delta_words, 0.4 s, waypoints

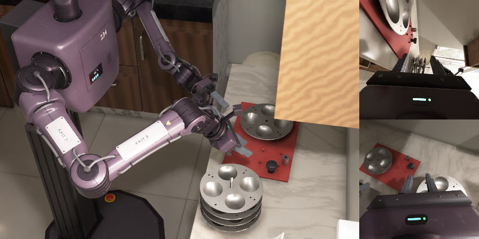R 142 1188 1122, 64 75 16, 25 0 -97, 34. L 96 1287 1386, 62 16 -77, 10 -99 -13, 60. Base. Camera 1387, -3 69 72, 100 4 0

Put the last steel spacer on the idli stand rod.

R right 111 down 55 away 86 ccw 2 tipright 2 L right 59 down 39 away 118 tipaway 2 cw 1 tipleft 1 open 4 B500500500
